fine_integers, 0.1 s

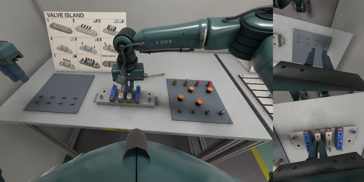R 441 30 65, 0 0 -100, -5 100 0, 7. L 415 410 156, 0 0 -100, 7 100 0, 24. Base. Head 0 48. Camera 108 0 429, 67 0 -74, 0 -100 0
44069,2978,6489,778,-31359,49,733,41491,41011,15575,1140,31366,-50,2412,0,0,0,-2,8385

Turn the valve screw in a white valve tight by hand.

44062,2988,6498,-6658,-30652,18,0,41476,41032,15528,1136,31369,-51,2412,-6,17,0,-5,8382
